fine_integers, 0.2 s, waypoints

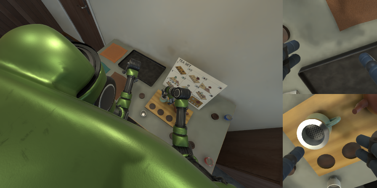R 451 58 139, 1 0 -100, -38 -92 0, 79, tips 0 -48 146, 12 47 147, -12 47 146. L 444 411 150, 0 0 -100, 45 89 0, 90, tips 0 54 145, 12 -53 147, -12 -53 147. Base. Head 37 65. Camera 81 38 892, 33 25 -91, 61 -80 0
45051,5849,13900,-30805,6107,-77,7852,0,-4847,14551,1151,4725,14663,-1152,4704,14625,44356,41115,15037,7341,30522,-67,9047,0,5418,14547,1152,-5339,14678,-1152,-5339,14678,0,0,0,6511,11399

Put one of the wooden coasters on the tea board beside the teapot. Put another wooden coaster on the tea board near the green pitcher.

41768,2722,14147,-31048,5175,25,7866,0,-4874,14550,1152,4762,14662,-1151,4741,14625,43554,38872,14159,7345,30525,-58,8487,0,4818,14547,1152,-4839,14678,-1152,-4839,14678,4,5,3,6511,11399
